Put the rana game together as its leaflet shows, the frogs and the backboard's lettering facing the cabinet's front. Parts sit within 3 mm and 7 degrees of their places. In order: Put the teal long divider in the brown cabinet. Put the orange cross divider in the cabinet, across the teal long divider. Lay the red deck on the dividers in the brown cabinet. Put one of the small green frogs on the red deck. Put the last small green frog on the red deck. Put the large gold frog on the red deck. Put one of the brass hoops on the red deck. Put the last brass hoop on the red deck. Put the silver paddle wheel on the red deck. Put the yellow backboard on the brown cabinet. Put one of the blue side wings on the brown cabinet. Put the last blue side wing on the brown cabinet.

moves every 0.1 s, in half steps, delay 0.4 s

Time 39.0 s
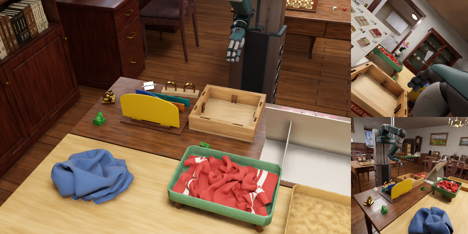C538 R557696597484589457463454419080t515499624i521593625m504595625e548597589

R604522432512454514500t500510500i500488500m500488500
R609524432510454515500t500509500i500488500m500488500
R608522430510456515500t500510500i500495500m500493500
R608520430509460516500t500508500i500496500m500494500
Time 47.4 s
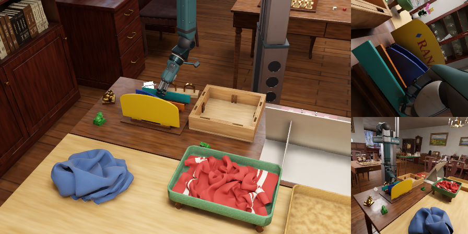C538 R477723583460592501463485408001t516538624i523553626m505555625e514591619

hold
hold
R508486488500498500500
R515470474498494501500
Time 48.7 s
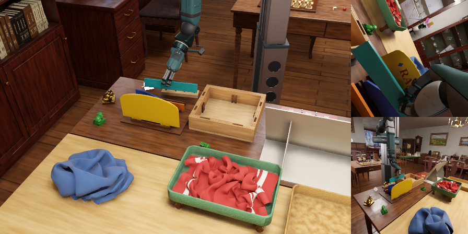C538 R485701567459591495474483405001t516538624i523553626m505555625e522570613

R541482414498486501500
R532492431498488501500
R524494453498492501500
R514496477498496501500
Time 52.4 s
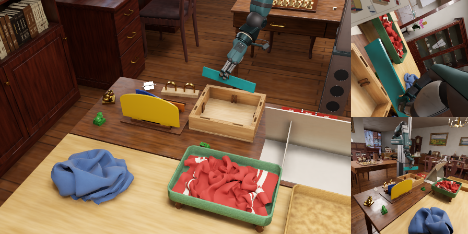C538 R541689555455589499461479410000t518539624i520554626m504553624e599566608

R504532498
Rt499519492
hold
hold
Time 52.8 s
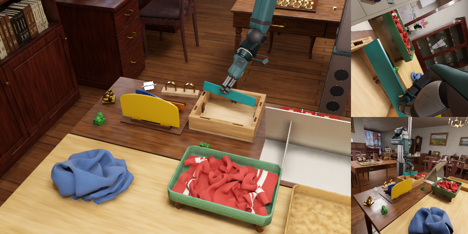C538 R542706554454589498461478410000t517539624i520554626m504553624e599583607

hold
hold
R497498499507496497500
R497498497517494493500
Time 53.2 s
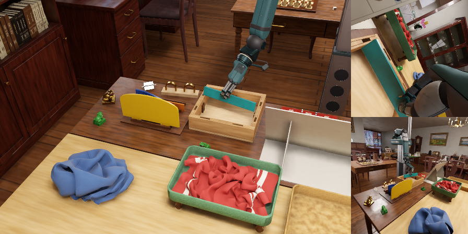C538 R542710554454589497462477411000t516539624i520554626m504554624e600587607

R494498496520492492500
R494498496520492492500
R496498495520492492500
R496496495520492490500
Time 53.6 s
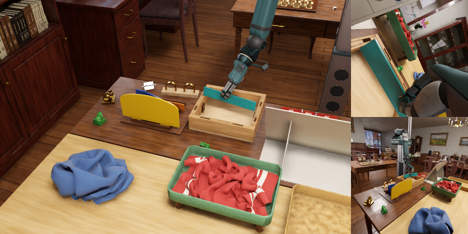C538 R542710554455589498462479410000t516539624i520554626m504554625e600587607

R497498497520492490500
R494500496519492492500
R497504497511494495500t499519492
R500508500
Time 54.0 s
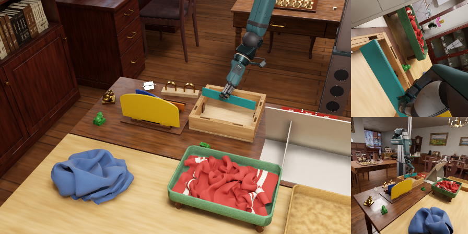C538 R541710554460591509467495406000t516539624i520554626m504554625e600585607

R501512502
R500512500
R502512499
R506510498
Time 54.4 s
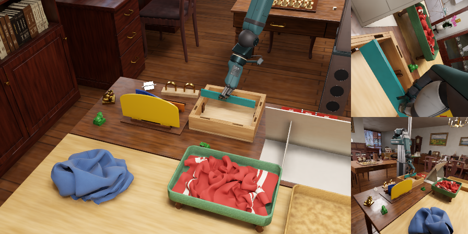C538 R540710553464592518472507404000t516539624i520554626m504554625e600585607

R507506497501500497500
R505504496502500495500
R501506497506502493500
R497508499507500491500
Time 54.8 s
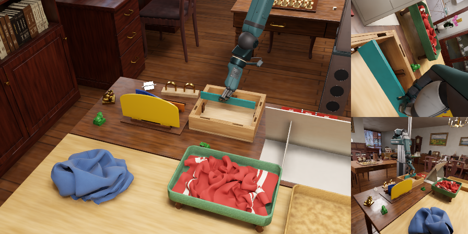C538 R541713553464592518472508404000t515539624i520554626m504554625e600588607

R497508497508500493500
R497508497508500493500
hold
hold
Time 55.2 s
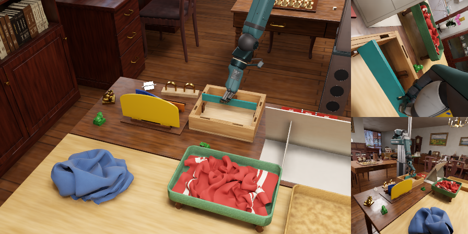C538 R542715553467592520472511405000t515539624i520554626m504554625e600590606

Rt498519492
hold
hold
R498496501
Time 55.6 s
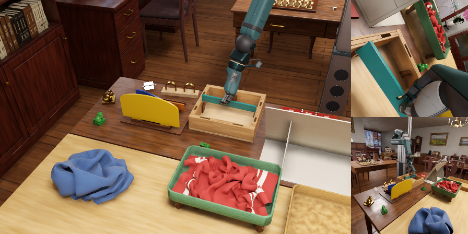C538 R541716552472593524473517405000t516539624i520554626m504554625e601593607

R498492501
R498488501
R499488503
R500488500
R500490500
R500490500
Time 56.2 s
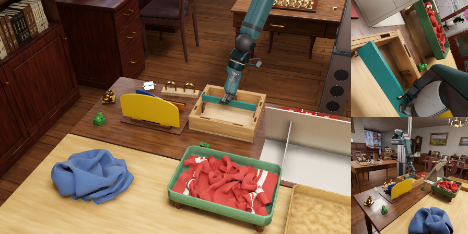C538 R541715552472593524473517405000t515539624i520554626m504554625e601592607

R501490502
R501488502
R500488500
R498492501499502498500
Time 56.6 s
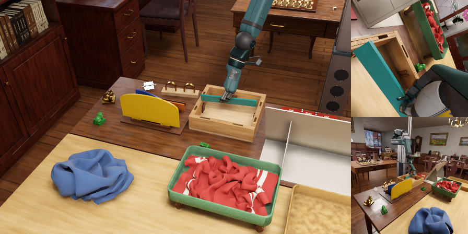C538 R541713552472593524473516405001t514539624i520554626m504555625e600590606

R496496502497504499500
R494496502496506500500
R495496504
R496502502
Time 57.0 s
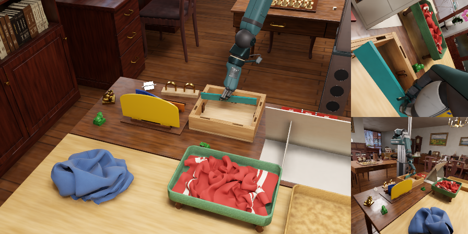C538 R541711553472593524473516405001t514539624i520554626m504555625e600587606

R498510501
R500516500
R503516501
R504514500498500501500
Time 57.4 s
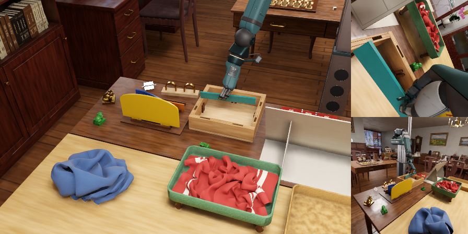C538 R540710553473593524470515406001t514539624i520554626m504555625e600586607

R506510498
R506508498501500497500
R503506497504502494500
R501506497506502493500t500518493
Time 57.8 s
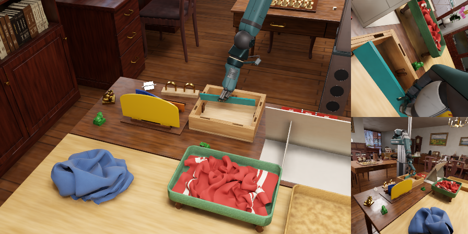C538 R540713553473593524470515406001t514539624i520554626m504555625e600589607

R497508497508500493500
R497508497508500493500
R497508497507500491500
hold
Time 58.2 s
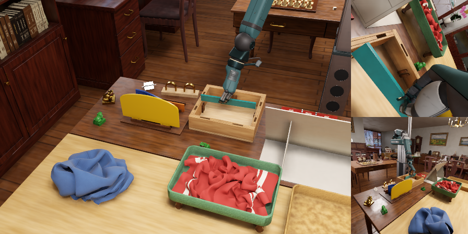C538 R541715553475594524469516406001t514539624i520554626m504555625e600592607

R499502498501500497500
hold
hold
R504476498
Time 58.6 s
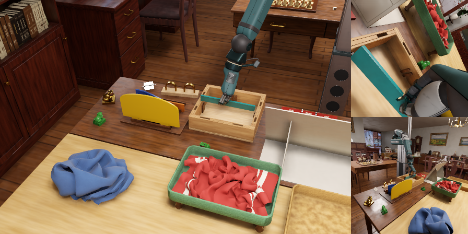C538 R540716552480593529470523407001t514539624i520554626m504555625e601597607

R508452499498500501500
R515442500486500512500
R526452507473500524500
R532462511462500533500
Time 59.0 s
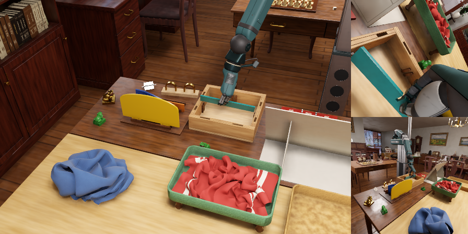C538 R540716552481593530470524408001t514539624i520554626m504555625e601598608

R534472510459500536500
R530488510463500532500
R522504506471500525500
R512508504484500513500
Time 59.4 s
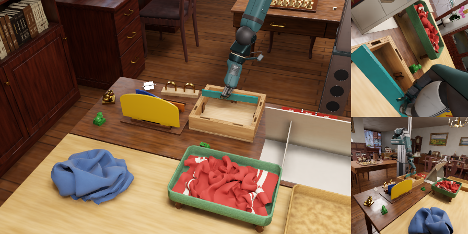C538 R543707552472594521469512406001t514539624i520553626m504555625e600582606

Rt502518493i500486494
hold
hold
R490508502503504492500
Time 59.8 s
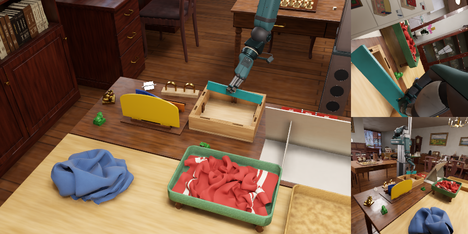C538 R548703553452588498469481407001t513539624i520553625m504555625e601578605

R479516502506508487500
R472520500508508482500
R474520500508510482500
R476518499508510482500
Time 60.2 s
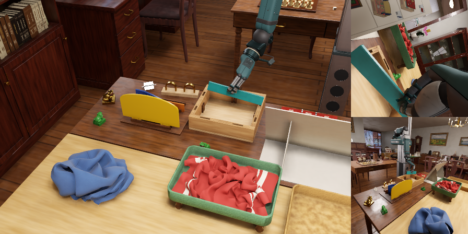C538 R548703553450587496469478407001t514539624i521553625m504555625e601580604

R478518500507508484500
Rt503519492i499487494m500493496
R496502500501502497500
hold
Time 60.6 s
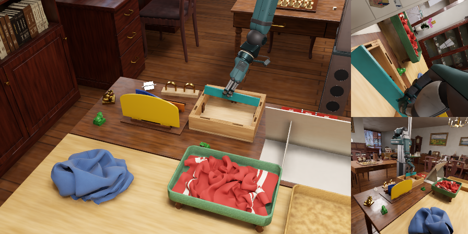C538 R544708553460592503462486409001t514539624i521553625m504555625e600582606

hold
R500506504498500501500
R500512504496502502500
R500516506496502502500
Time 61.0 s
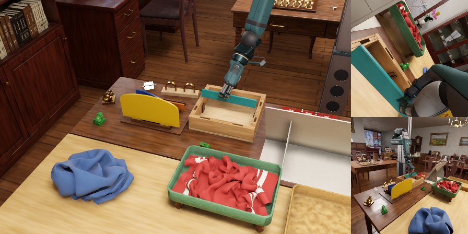C538 R541710553467594507458492410000t514538624i522553625m504555625e599585607

R502512504496502502500
R503510503
R506510500498500501500
R507508497499500498500
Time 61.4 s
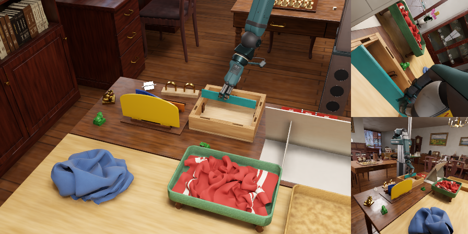C538 R541711554467594506457491410000t514538624i522553625m504555625e599586607

R505506496502500495500t504519493
R500506496504500494500
R499506498506500493500
R497508499508500493500
